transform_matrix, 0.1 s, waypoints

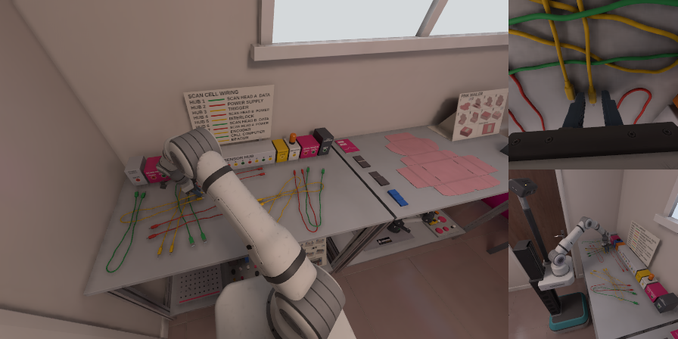R 615 273 21, 6 -34 -94, 98 21 -1, 24. Base. Camera 4 132 727, 70 -16 -70, -22 -97 0
matrix: -0.203 0.977 0.064 0.615 0.916 0.213 -0.339 0.273 -0.345 -0.010 -0.939 0.021; gripper: 0.024
base: 0.000 0.000 0.000

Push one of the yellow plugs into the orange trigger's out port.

matrix: -0.203 0.977 0.066 0.615 0.917 0.214 -0.338 0.273 -0.344 -0.008 -0.939 0.015; gripper: 0.023
